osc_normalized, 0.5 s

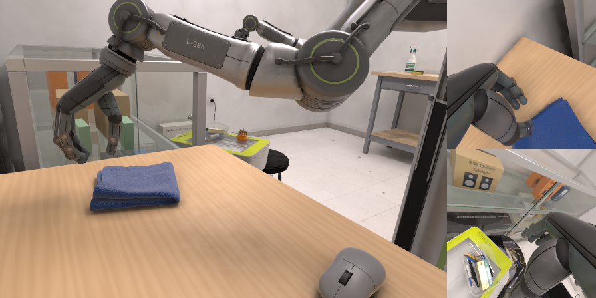R 688 -494 478, 0 0 -100, 100 0 0, 114, tips 18 -13 147, 25 124 148, 5 125 149, -15 125 145, -33 123 122. L 722 472 379, -11 -6 -99, -87 -47 12, 31, tips 18 -31 148, 25 -80 149, 5 -80 149, -15 -81 145, -33 -84 130. Camera 371 958 577, 19 -93 -32, -98 -22 5

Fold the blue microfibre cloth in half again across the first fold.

[0.002, 0.001, -0.001, 0.000, 0.000, 0.000, -1.00, 0.000, 0.000, 0.000, 0.000, 0.000, 0.000, 0.000, 0.000, 0.000, 0.000, 0.000, 0.000, 0.000, 0.000, 0.000, -0.373, -0.085, 0.322, 0.000, 0.000, 0.000, 0.37, 0.000, 0.000, 0.000, 0.000, 0.000, 0.000, 0.000, 0.000, 0.000, 0.000, 0.000, 0.000, 0.000, 0.000, 0.000]
